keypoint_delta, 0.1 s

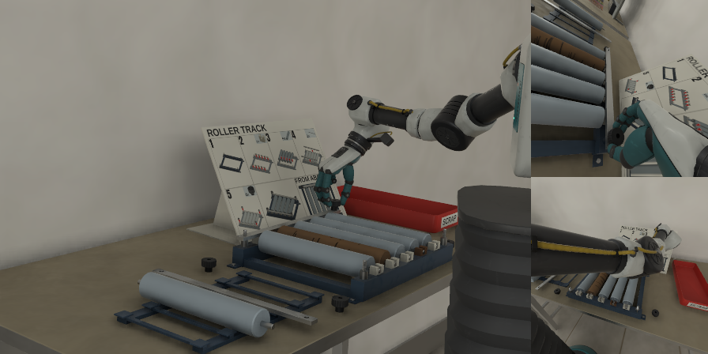R 197 442 1981, 0 100 0, -91 0 -42, 26, tips 16 25 124, 24 66 126, 7 66 125, -10 43 56, -22 42 51. Base. Camera 532, 1 19 98, 100 -5 0

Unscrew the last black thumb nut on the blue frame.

R500500501512501504491501495t499492500i499508500m500510500r500499501l501500501 B500500500
